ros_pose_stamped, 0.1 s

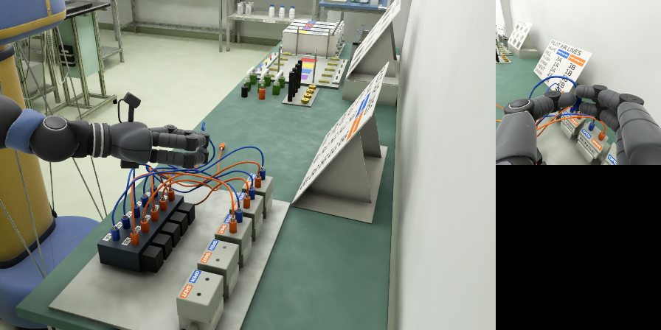R 905 -515 236, 77 60 -20, 63 -76 14, 1, tips 0 -15 160, 15 5 160, -15 12 161. Camera 1176 -1233 622, -21 84 -49, 97 26 2
pose: {position: {x: 0.9047, y: -0.5146, z: 0.2361}, orientation: {x: -0.713, y: -0.305, z: -0.610, w: 0.161}}
gripper: {position: 0.0009}
thumb: {thumb_x: 0.0000, thumb_y: -0.0150, thumb_z: 0.1597}
index: {index_x: 0.0152, index_y: 0.0045, index_z: 0.1598}
middle: {middle_x: -0.0152, middle_y: 0.0123, middle_z: 0.1612}

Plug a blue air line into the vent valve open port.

pose: {position: {x: 0.9289, y: -0.5664, z: 0.2213}, orientation: {x: -0.695, y: -0.248, z: -0.642, w: 0.206}}
gripper: {position: 0.0000}
thumb: {thumb_x: 0.0000, thumb_y: 0.0037, thumb_z: 0.1466}
index: {index_x: 0.0152, index_y: -0.0076, index_z: 0.1518}
middle: {middle_x: -0.0152, middle_y: -0.0042, middle_z: 0.1517}
